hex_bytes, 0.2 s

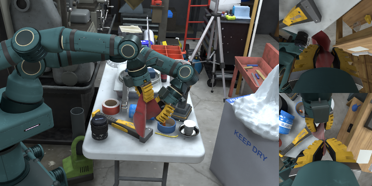R 46 524 867, 32 95 -5, 48 -21 -85, 0. L 91 618 890, -58 74 -33, 49 0 -87, 33. Camera 772, 2 51 86, 100 -4 0

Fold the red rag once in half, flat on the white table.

800800800800800800FFF800800800800800800A4F
